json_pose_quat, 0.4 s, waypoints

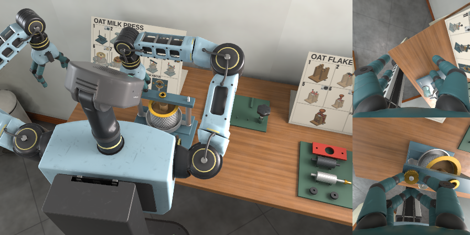R 375 23 245, -1 0 -100, 11 -99 0, 21, tips 18 -18 130, 19 19 131, -19 5 127, -19 -6 127. L 402 330 270, 0 0 -100, 79 -61 0, 84, tips 18 50 131, 19 -50 131, -19 -50 131, -19 50 131. Base. Camera -347 -228 1083, 59 9 -80, 13 -99 -2
{"right": {"position": [0.375, 0.023, 0.245], "rotation": [0.000, -0.999, -0.053, 0.003], "gripper": 0.021, "thumb": [0.018, -0.018, 0.130], "index": [0.019, 0.019, 0.131], "middle": [-0.019, 0.005, 0.127], "ring": [-0.019, -0.006, 0.127]}, "left": {"position": [0.402, 0.330, 0.270], "rotation": [0.001, -0.899, -0.439, 0.001], "gripper": 0.084, "thumb": [0.018, 0.050, 0.131], "index": [0.019, -0.050, 0.131], "middle": [-0.019, -0.050, 0.131], "ring": [-0.019, 0.050, 0.131]}, "base": [0.000, 0.000, 0.000]}

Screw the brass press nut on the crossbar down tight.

{"right": {"position": [0.381, 0.038, 0.245], "rotation": [-0.001, -0.890, 0.456, -0.001], "gripper": 0.006, "thumb": [0.019, 0.001, 0.122], "index": [0.019, -0.010, 0.117], "middle": [-0.019, -0.010, 0.118], "ring": [-0.019, 0.011, 0.118]}, "left": {"position": [0.402, 0.329, 0.270], "rotation": [0.003, -0.899, -0.439, 0.004], "gripper": 0.083, "index": [0.019, -0.051, 0.131], "middle": [-0.019, -0.051, 0.131]}, "base": [0.000, -0.001, 0.000]}
